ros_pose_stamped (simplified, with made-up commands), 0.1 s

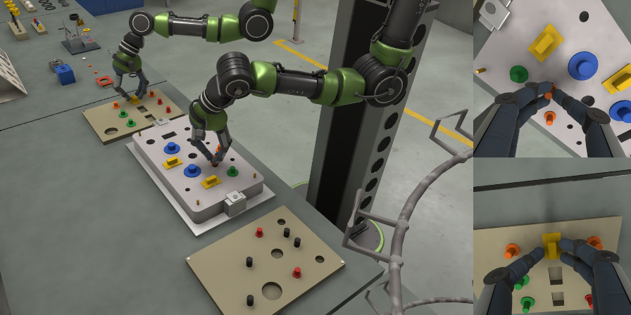R 512 -431 25, 0 0 -100, -100 -1 0, 20, tips 0 -19 146, 12 18 146, -12 18 147. L 485 36 70, -4 4 -100, 65 -76 -5, 0, tips 0 8 145, 12 -9 147, -12 -9 147. Base. Camera 849 680 668, -43 -64 -64, -83 56 0
right_pose: {position: {x: 0.5122, y: -0.4311, z: 0.0246}, orientation: {x: 0.711, y: -0.703, z: -0.001, w: 0.000}}
right_gripper: {position: 0.0202}
right_thumb: {thumb_x: 0.0000, thumb_y: -0.0193, thumb_z: 0.1458}
right_index: {index_x: 0.0115, index_y: 0.0178, index_z: 0.1463}
right_middle: {middle_x: -0.0115, middle_y: 0.0181, middle_z: 0.1466}
left_pose: {position: {x: 0.4854, y: 0.0364, z: 0.0695}, orientation: {x: -0.937, y: -0.347, z: 0.010, w: 0.025}}
left_gripper: {position: 0.0000}
left_thumb: {thumb_x: 0.0000, thumb_y: 0.0080, thumb_z: 0.1454}
left_index: {index_x: 0.0115, index_y: -0.0089, index_z: 0.1466}
left_middle: {middle_x: -0.0115, middle_y: -0.0095, middle_z: 0.1467}
base: {forward: 0.0000, left: 0.0000, turn_left: 0.000}

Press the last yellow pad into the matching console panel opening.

right_pose: {position: {x: 0.5121, y: -0.4312, z: 0.0212}, orientation: {x: 0.714, y: -0.700, z: -0.001, w: 0.000}}
right_gripper: {position: 0.0097}
right_thumb: {thumb_x: 0.0000, thumb_y: -0.0130, thumb_z: 0.1458}
right_index: {index_x: 0.0115, index_y: 0.0138, index_z: 0.1463}
right_middle: {middle_x: -0.0115, middle_y: 0.0137, middle_z: 0.1466}
left_pose: {position: {x: 0.4846, y: 0.0369, z: 0.0606}, orientation: {x: -0.937, y: -0.347, z: 0.010, w: 0.024}}
left_thumb: {thumb_x: 0.0000, thumb_y: 0.0041, thumb_z: 0.1435}
left_index: {index_x: 0.0115, index_y: -0.0054, index_z: 0.1453}
left_middle: {middle_x: -0.0115, middle_y: -0.0064, middle_z: 0.1455}
base: {forward: -0.0001, left: 0.0001, turn_left: 0.000}
